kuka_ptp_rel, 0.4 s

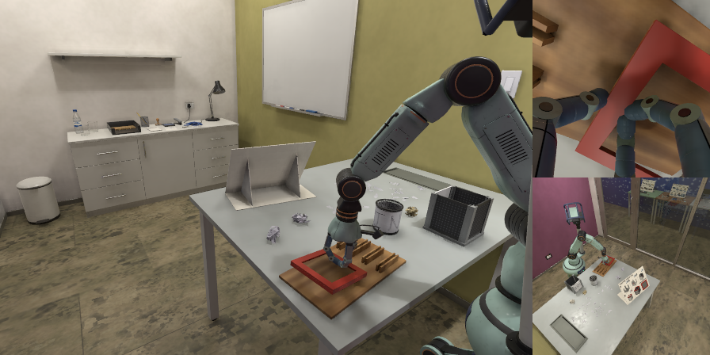R joints -37 20 117 -12 34 -47, 316 258 43, 0 0 -100, -7 100 0, 12, tips 0 -22 146, 5 9 140, -5 9 140. Torso joints 155. Base. Camera -164 864 594, 77 -53 -36, -56 -83 1

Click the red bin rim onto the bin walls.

PTP_REL {A1 -0.07, A2 -0.48, A3 -0.07, A4 0.15, A5 0.55, A6 -0.12}
GRIP(16.7)
